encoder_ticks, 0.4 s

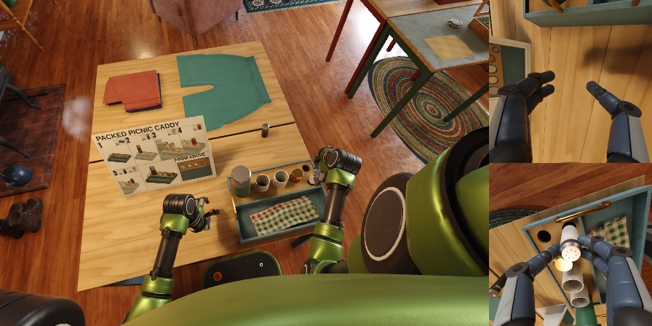R joints 32 -14 113 15 -62 157, 398 -393 918, 0 0 -100, -98 21 0, 25, tips 0 -23 145, 12 19 146, -12 21 147. L joints -20 -17 106 15 -97 16, 369 75 858, 45 -22 -87, -89 -4 -45, 48, tips 0 33 146, 12 -31 147, -12 -32 147. Torso joints 757. Base. Camera 94 -16 1744, 45 -11 -89, -23 -97 0
2417,1894,3329,2217,1348,3835,25,0,-23,145,12,19,146,-12,21,147,1816,1855,3250,2223,942,2233,48,0,33,146,12,-31,147,-12,-32,147,757,0,0,2048

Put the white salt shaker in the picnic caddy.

2421,1895,3313,2221,1361,3826,11,0,-11,141,12,11,143,-12,9,143,1816,1855,3250,2223,942,2233,48,0,33,146,12,-32,147,-12,-32,147,757,0,0,2048
